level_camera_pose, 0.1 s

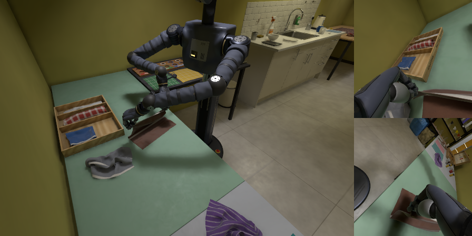R -62 629 926, -22 97 2, 57 15 -81, 0, tips 10 53 122, 20 43 123, 3 56 129, -12 47 122, -28 49 109. L -238 617 734, -11 99 10, 98 12 -17, 0, tips 14 -42 125, 20 -50 125, 5 -47 125, -13 -47 121, -28 -49 109. Base. Camera 732, 1 61 79, 100 -2 0
R485657482478597502557515419000t500500500i500500500m500500500r500500500l500500500 L441654434489599510598512483000t500500500i500500500m500500500r500500500l500500500 B500500500

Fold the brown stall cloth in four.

R482655484483599498558508419000t508519490i499490495m502486493 L438652436493600505598507483000t504473488i500516493m500507496
